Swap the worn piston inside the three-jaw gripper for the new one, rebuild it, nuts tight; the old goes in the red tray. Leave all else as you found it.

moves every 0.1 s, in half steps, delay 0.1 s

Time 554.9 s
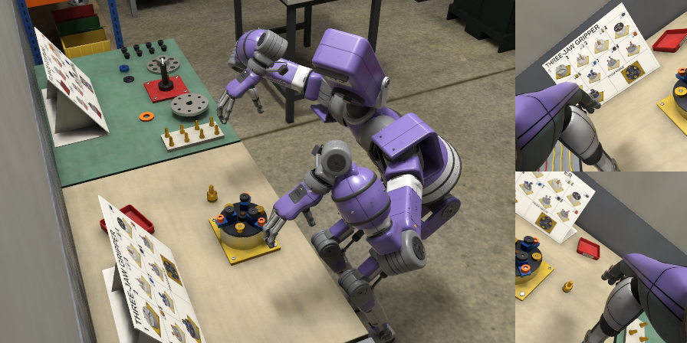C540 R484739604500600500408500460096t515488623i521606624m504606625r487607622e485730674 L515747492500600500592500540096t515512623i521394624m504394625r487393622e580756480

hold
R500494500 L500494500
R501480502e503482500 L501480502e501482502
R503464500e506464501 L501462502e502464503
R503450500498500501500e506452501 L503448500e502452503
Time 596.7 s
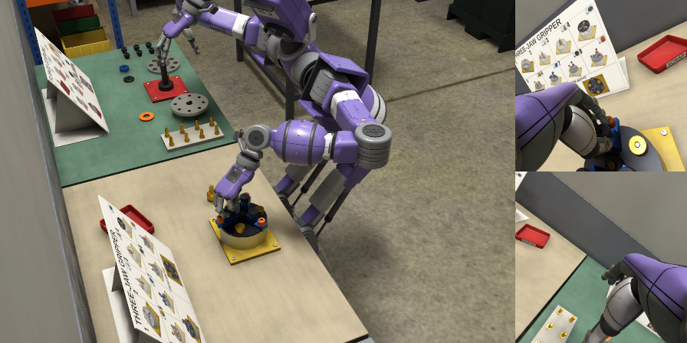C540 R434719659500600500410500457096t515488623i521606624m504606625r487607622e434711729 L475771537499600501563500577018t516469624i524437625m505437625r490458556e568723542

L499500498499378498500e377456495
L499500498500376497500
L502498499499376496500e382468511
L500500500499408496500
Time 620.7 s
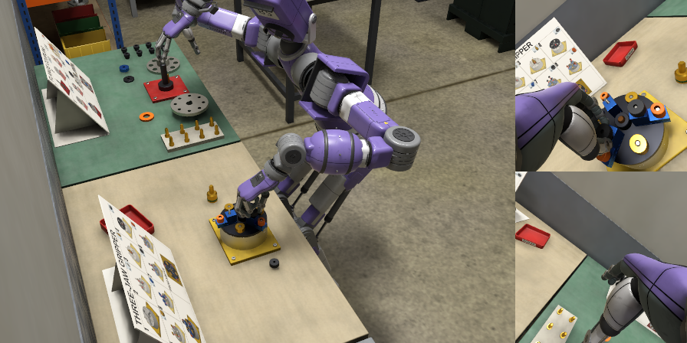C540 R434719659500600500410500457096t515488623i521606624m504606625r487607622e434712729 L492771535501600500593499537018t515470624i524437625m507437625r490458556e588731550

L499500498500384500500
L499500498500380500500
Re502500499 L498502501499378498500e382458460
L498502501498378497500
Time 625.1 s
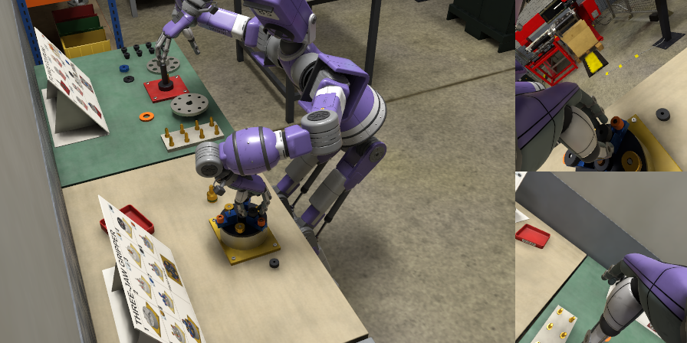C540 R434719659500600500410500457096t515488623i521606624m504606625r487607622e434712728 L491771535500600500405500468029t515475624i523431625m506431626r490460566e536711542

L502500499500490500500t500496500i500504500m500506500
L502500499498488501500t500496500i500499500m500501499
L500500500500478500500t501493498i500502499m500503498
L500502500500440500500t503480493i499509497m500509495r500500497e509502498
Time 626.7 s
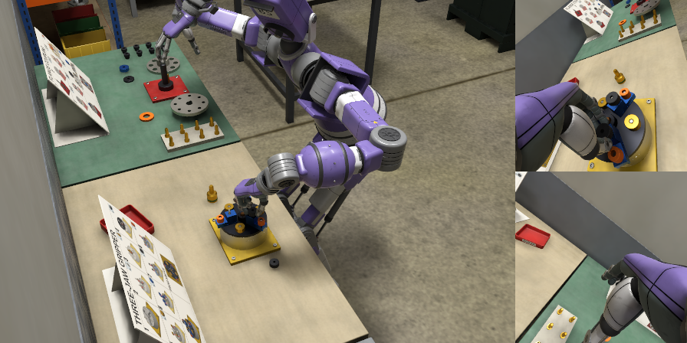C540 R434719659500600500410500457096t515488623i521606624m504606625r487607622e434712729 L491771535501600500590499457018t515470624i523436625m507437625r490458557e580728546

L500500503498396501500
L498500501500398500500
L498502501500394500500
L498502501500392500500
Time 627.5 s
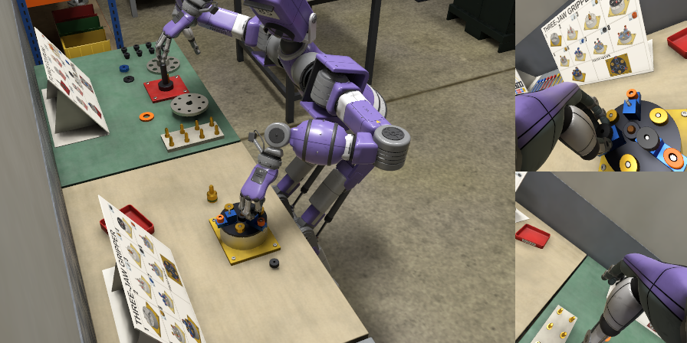C540 R434719659500600500410500457096t515488623i521606624m504606625r487607622e434712729 L492771535499600501545499589018t514469624i525437625m507437625r490458556e578727545

L499500498499376498500
L499500498499390496500
L499500498499430496500
Lt508466485r500499500
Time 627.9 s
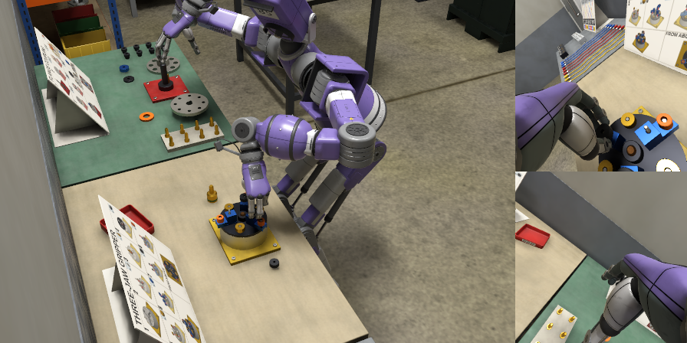C540 R434719659500600500410500457096t515488623i521606624m504606625r487607622e434712729 L491771535498600500464499593018t514470624i525437625m507437625r490458556e556720540

hold
L499500498500498497500
L499500498
hold
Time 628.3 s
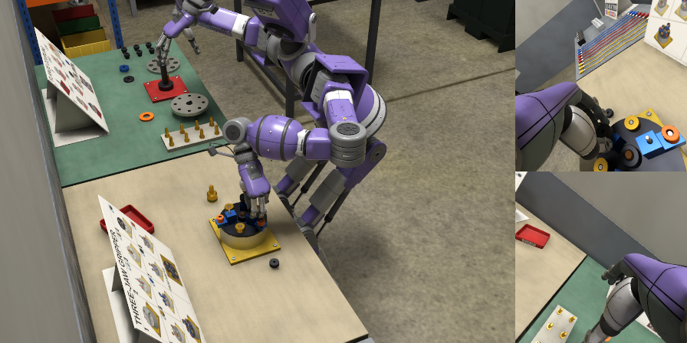C540 R434719659500600500410500457096t515488623i521606624m504606625r487607622e434712729 L491771535500600500453500588018t515470624i525437625m507438625r490457556e552720540

L500500500500500500500
hold
hold
L499500498
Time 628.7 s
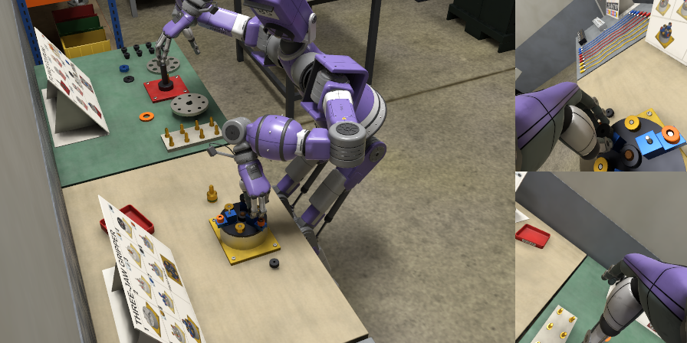C540 R434719659500600500410500457096t515488623i521606624m504606625r487607622e434712729 L491771535500600500452500588018t515470624i525437625m507438625r490457556e552720540

L500500500500500500500
hold
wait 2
L499500498500504500500t505469486i496516494m499513494
L499500498500510500500t502485496i498507498m499506498
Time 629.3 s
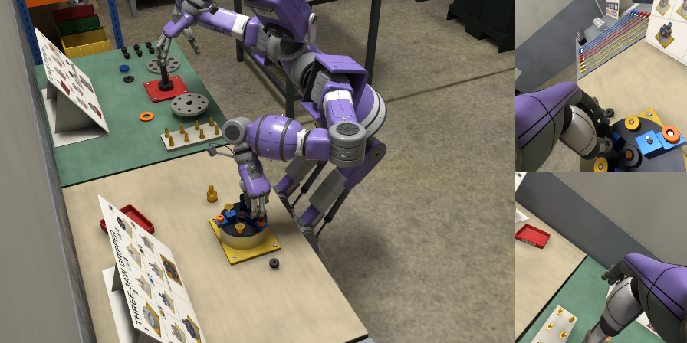C540 R434719659500600500410500457096t515488623i521606624m504606625r487607622e434712729 L491771535499600500452500588018t516470624i525437625m507438625r490457556e552720540

L499498498500518500500t500501500i501500500m501500500
L499498498502532499500i501499500m501499500
L499498498500568500500t500501500i501498500m501498500
L499498498500600500500t500501500i500498500m500498500
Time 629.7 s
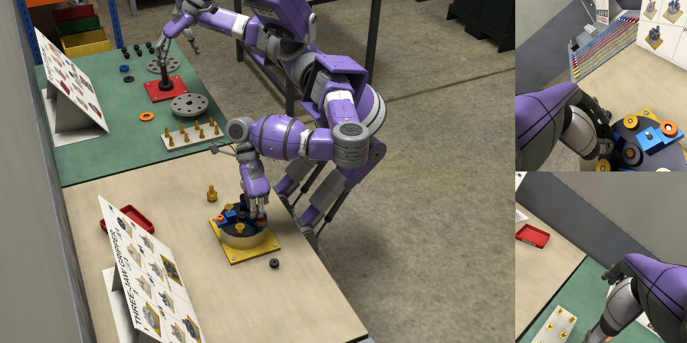C540 R434719659500600500410500457096t515488623i521606624m504606625r487607622e434712729 L491771535500600500464500593022t516472624i525435625m507436625r490457556e555720540

L502498499500618500500t500503500i500496500m500497500
L503498500500622500500t499504499i499496500m499495499r500502504
L503500500501620502500t499504500m499496500r500501505
L501500502501616502500t499502500r500501505e583534541
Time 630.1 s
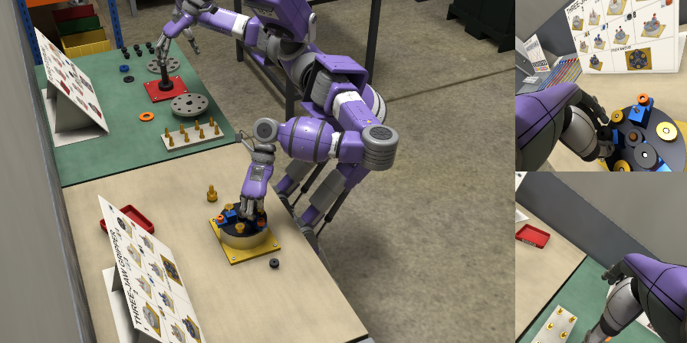C540 R434719659500600500410500457096t515488623i521606624m504606625r487607622e434712729 L491770535501600500540499592029t516475624i525431625m507432625r490457557e576726544

L500500500501612502500t499500500r500501505
L500500500500610503500t500499500r500501504
L502502499501606502500r500501504
L502502499501604502500
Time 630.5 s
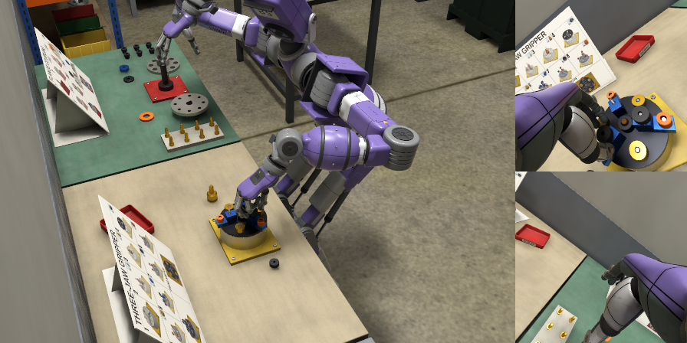C540 R434719659500600500410500457096t515488623i521606624m504606625r487607622e434712729 L491770535501600499594499535032t515477624i524430625m506430625r490459564e588731550

L499500498503608500500
L499500498503612500500
L497500500503620500500
L498500501501624502500
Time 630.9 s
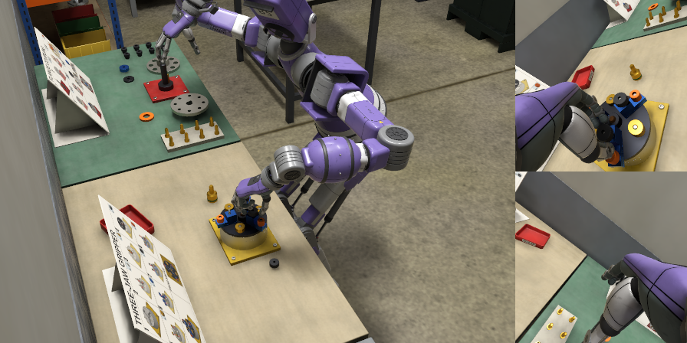C540 R434719659500600500410500457096t515488623i521606624m504606625r487607622e434712729 L492770535501600500592499461032t515477624i524430625m506430625r490459566e582728546

Re502500499 L498500501500622500500e395464470
L500500503499620498500
L498498501499620498500
L500502503500622497500e394480494
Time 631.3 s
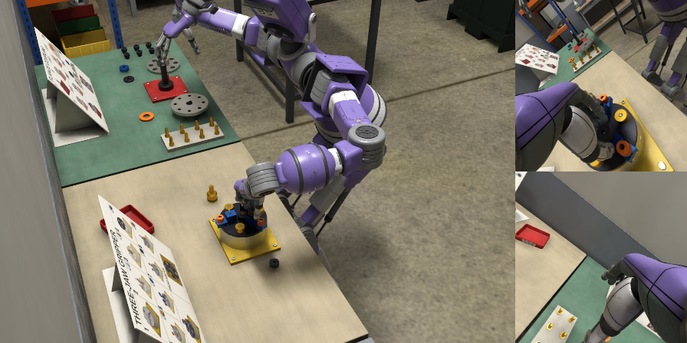C540 R434719659500600500410500457096t515488623i521606624m504606625r487607622e434712729 L491770535499600500531500405032t515477624i524430625m506430625r490459566e562722540

L500500500499622496500
L500498500498622497500e418478506
L500502500498622497500e435464511
L500504500498624497500e450452514
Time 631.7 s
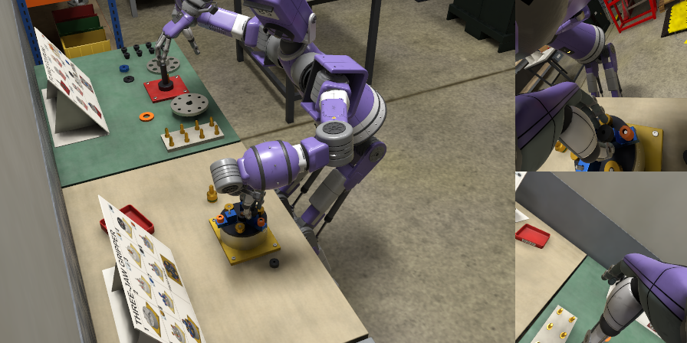C540 R434719659500600500410500457096t515488623i521606624m504606625r487607622e434712729 L491770535499600501448500415032t515477624i524430625m506430625r490459566e543718540

L502504499498604497500e470464511
L502502499499560498500
hold
hold
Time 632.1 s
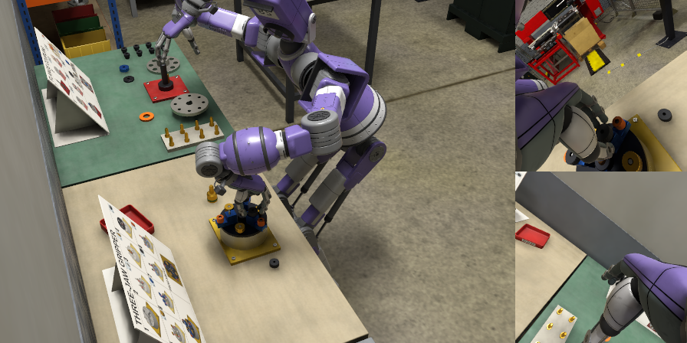C540 R434719659500600500410500457096t515488623i521606624m504606625r487607622e434712729 L491771535500600500405500468032t515477624i524430625m506430625r490459566e536711542

hold
L500500500499498498500t500496500i500504500m500504500
L500500500499496498500m500505500
L500500500500492500500t500496500i500504500m500505500
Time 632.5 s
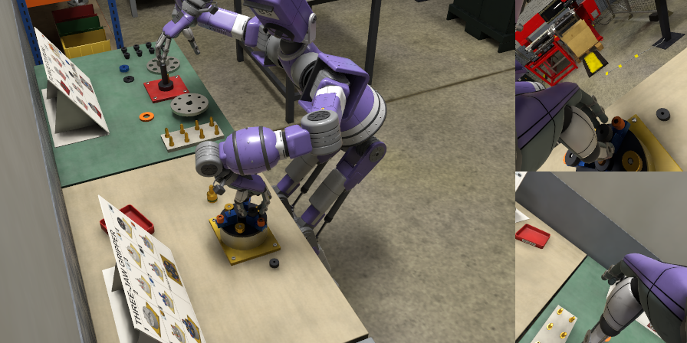C540 R434719659500600500410500457096t515488623i521606624m504606625r487607622e434712729 L491771535500600500405500468031t515476624i524431625m506431625r490459566e536711542

L500500500500490500500t500496500i500505500m500505500
L502500499500486500500t500496500m500505500
L500500500500478500500t500501500i499502500m500500499
L500500500500442500500t501487496i499505498m500506497r500500499e512502499
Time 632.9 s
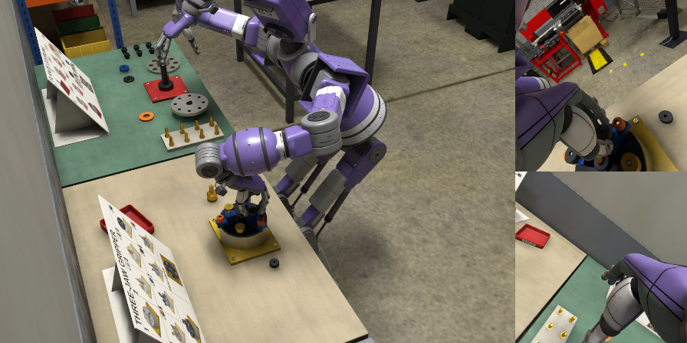C540 R434719659500600500410500457096t515488623i521606624m504606625r487607622e434712729 L491771535501600500408500462022t515473625i524436626m506436626r490459566e536712542

L500502497498404501500t503474490i498511496m499512494r500500497
L500500497500382500500t505464485i497517494m499517493e542512492
L502500499501376502500t505467486r500500497
L500500500501376502500t505467486i497518494m500517493r500500497
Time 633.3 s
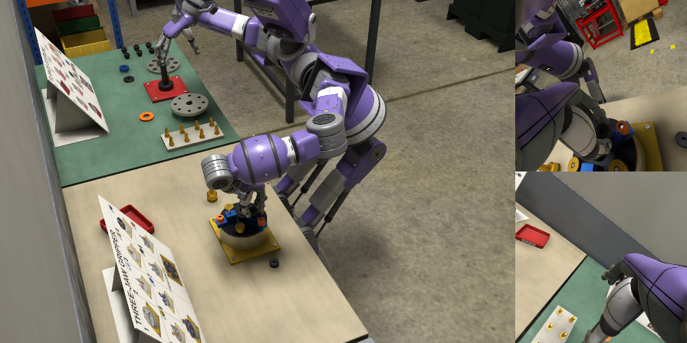C540 R434719659500600500410500457096t515488623i521606624m504606625r487607622e434712729 L491771535500600500443500418018t514470623i524436625m505436625r490459563e540713541

L500500500500376500500m500517492
L500500500500378500500r500500497
L502500499498378501500
L502500499500376503500r500499497
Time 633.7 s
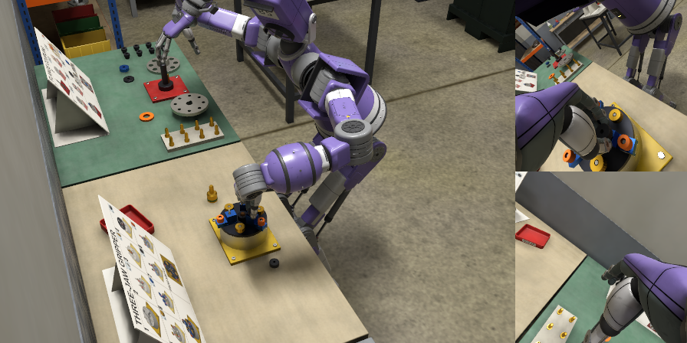C540 R434719659500600500410500457096t515488623i521606624m504606625r487607622e434712729 L491771535501600500526499404018t514470624i524437625m506437625r490459560e559719540

L502500499500380503500
L502500499500384503500
L500502500498388501500t506467485m500516493r500499498
L500502500500392500500
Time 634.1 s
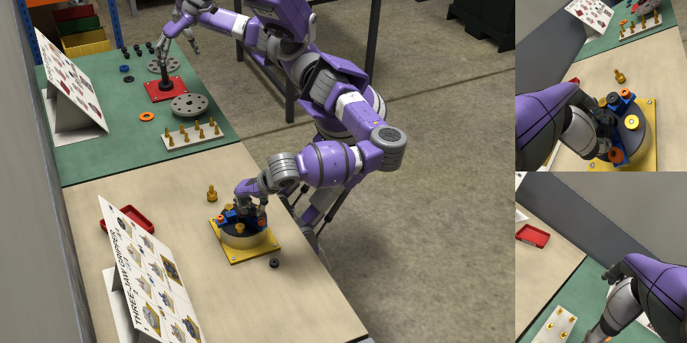C540 R434719659500600500410500457096t515488623i521606624m504606625r487607622e434712729 L491771535501600500591499458018t514470624i524437625m506437625r490458557e581729546

L500500500501394502500
L500502500501396502500
L501502502500396500500
L498502501499394498500
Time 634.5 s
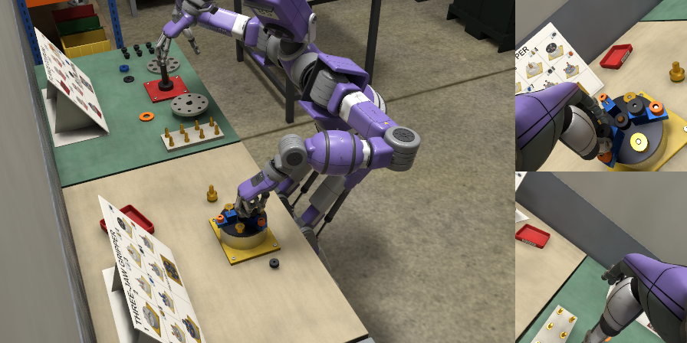C540 R434719659500600500410500457096t515488623i521606624m504606625r487607622e434712728 L492771535500600501595500531018t515470624i524437625m506437625r490458556e588732550

L497502500499386498500
L497502500500380500500
L500502500500378500500
Re502500499 L500502500499378498500e379456465
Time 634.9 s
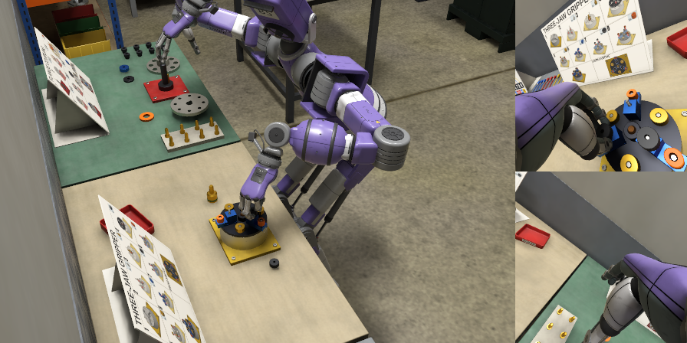C540 R434719659500600500410500457096t515488623i521606624m504606625r487607622e434712728 L492771535499600501545499589018t515470624i524437625m507437625r490458556e578727545

L500502500500374497500
L499500498499388496500
L500502500499430496500
L500502500500472497500
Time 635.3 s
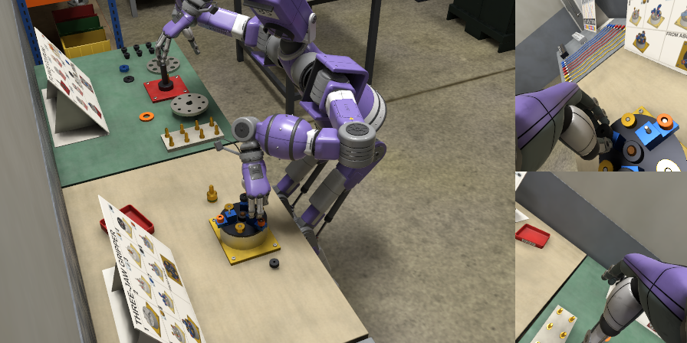C540 R434719659500600500410500457096t515488623i521606624m504606625r487607622e434712728 L491771535499600500464500593018t515470624i524437625m507437625r490458556e555720540

hold
hold
L502500499500502497500t504476491i497513495m499511495
L500498497500508500500t501493498i499504499m500503499
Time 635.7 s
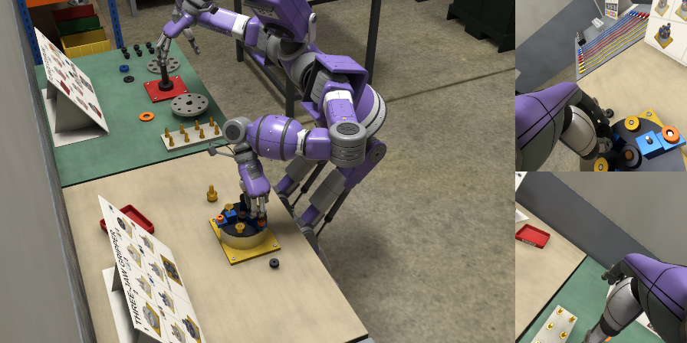C540 R434719659500600500410500457096t515488623i521606624m504606625r487607622e434712728 L491771535499600500453500588018t515470624i524437625m507437625r490458556e552719540

L500498497500518500500t500501500i500499500m500499500
L502498499500532500500t500501500i500499500
L500498500500566500500t500501500i500498500m500498500
L500498500500600500500t499501500i500498500m500498500
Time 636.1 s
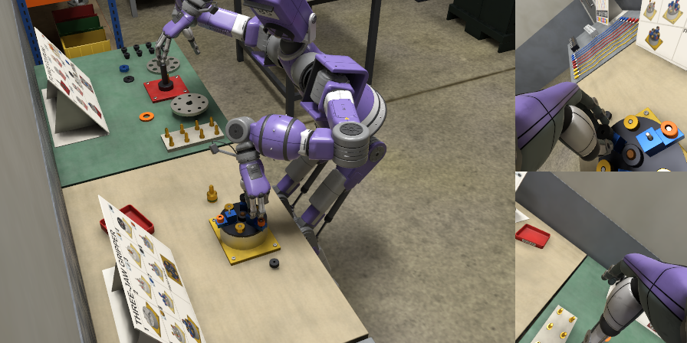C540 R434719659500600500410500457096t515488623i521606624m504606625r487607622e434712728 L491771535500600500464500593022t515473624i524435626m506436625r490458556e555720540

L503498500500620500500t500504500i500495500m500494500r500501502
L503498500500622500500t500504500m500494500r500501505
L500500500500622500500t500503500m500497500r500501505e607540543
Re502496506 L500500500501620502500t500501500r500501506
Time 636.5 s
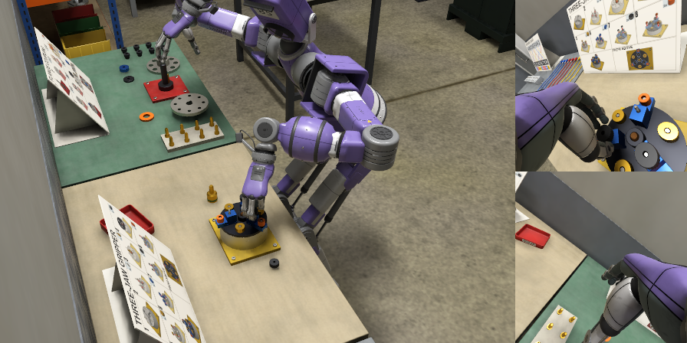C540 R434719659500600500410500457096t515488623i521606624m504606625r487607622e434712729 L492770535501600500538500592031t515476624i524431626m506430625r490458558e576726544

L500498500501612502500t500499500r500501505e555530531
L502498499502606503500r500501504
L499500498502608503500
L499500498501604502500r500500501
